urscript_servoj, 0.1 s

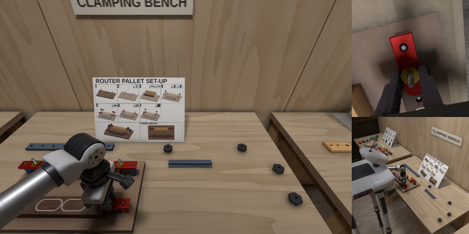R joints -104 97 85 135 82 88 60, 515 199 74, 1 0 -100, -100 1 -1, 25. Torso joints 554. Base. Head 0 37. Camera 257 0 580, 80 0 -60, 0 -100 0
servoj([-1.8189, 1.6946, 1.4841, 2.3566, 1.4274, 1.5385, 1.0409])
rq_move(197)
set_torso([0.554])
set_base([0.000, 0.000, 0.0000])
set_head([-0.0004, 0.6397])

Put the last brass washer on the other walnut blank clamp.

rq_move(158)
set_head([-0.0016, 0.6396])
